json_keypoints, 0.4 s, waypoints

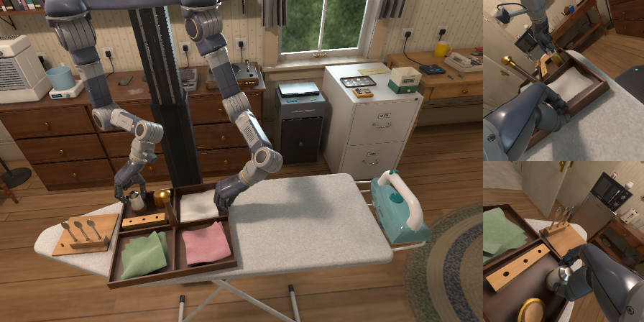R 413 -76 941, 13 6 -99, 41 -91 0, 34, tips 15 23 124, 23 71 125, 7 72 125, -10 43 56, -22 42 51. L 446 233 906, 0 -14 -99, 1 99 -14, 1, tips 15 -40 124, 20 -55 126, 4 -55 125, -13 -54 122, -28 -51 108. Base. Camera 1123 263 1649, -77 3 -64, 8 100 -5
{"right": {"points": [398.1, -83.4, 1060.0, 402.4, -51.9, 941.2, 424.6, -100.8, 941.2], "thumb": [15.4, 22.5, 124.5], "index": [23.3, 70.5, 125.4], "middle": [6.7, 72.1, 125.4], "ring": [-9.7, 43.2, 55.6], "little": [-22.0, 41.8, 50.6]}, "left": {"points": [445.7, 249.3, 1024.5, 446.0, 243.2, 904.2, 445.8, 222.6, 907.1], "thumb": [15.0, -39.5, 124.3], "index": [20.5, -55.4, 126.2], "middle": [3.7, -55.2, 125.5], "ring": [-13.3, -54.1, 121.9], "little": [-27.6, -51.1, 108.5]}, "base": [0.0, 0.0, 0.000]}

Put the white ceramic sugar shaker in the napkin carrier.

{"right": {"points": [397.7, -83.4, 1052.7, 404.9, -58.6, 933.9, 420.9, -93.8, 933.8], "thumb": [16.4, 37.4, 120.9], "index": [22.5, 65.8, 124.5], "middle": [6.7, 64.6, 123.1], "ring": [-9.8, 43.5, 55.5], "little": [-21.5, 41.6, 50.9]}, "left": {"points": [446.0, 249.5, 1024.5, 446.3, 242.4, 904.3, 446.1, 222.6, 907.2], "thumb": [16.0, -59.0, 116.7], "index": [20.1, -40.2, 120.3], "middle": [4.4, -50.9, 124.1], "ring": [-13.2, -53.3, 121.5], "little": [-27.1, -50.6, 108.5]}}
